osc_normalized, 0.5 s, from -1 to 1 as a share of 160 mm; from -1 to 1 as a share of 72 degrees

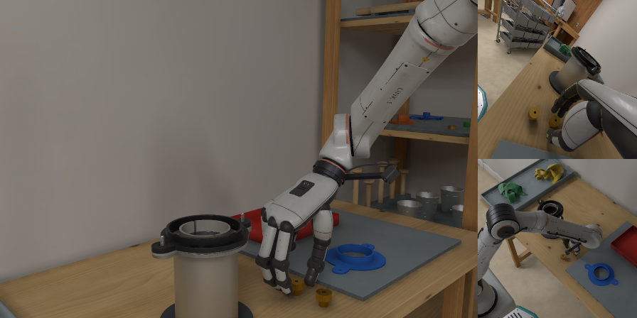R 577 -40 28, 1 4 -100, 16 99 4, 39, tips 21 36 177, 34 96 178, 9 96 178, -14 56 91, -31 56 82. Base. Camera 27 574 404, 74 -64 -18, -65 -76 0

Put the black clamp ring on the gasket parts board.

[0.009, -0.031, 0.333, -0.001, 0.000, -0.024, 0.23, 0.005, -0.041, 0.000, 0.001, 0.047, 0.000, 0.000, 0.049, 0.000, 0.000, 0.008, 0.012, 0.007, 0.000, 0.003, 0.000, 0.000, 0.000]
